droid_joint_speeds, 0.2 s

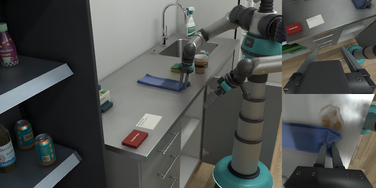R joints 26 56 -48 121 48 -89 7, 330 -225 928, 13 -5 -99, -68 72 -12, 15. L joints 93 79 -104 108 111 -50 -41, 410 239 1074, 28 -52 -81, -87 -50 2, 80. Torso joints 373. Camera 1010 1239 1677, -25 -86 -44, -96 29 -3

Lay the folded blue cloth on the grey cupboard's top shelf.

[0.02, 0.00, 0.02, -0.06, 0.06, 0.01, -0.05, 0.90, 0.00, 0.00, 0.00, -0.01, 0.00, 0.00, 0.00, 0.00, 0.000]
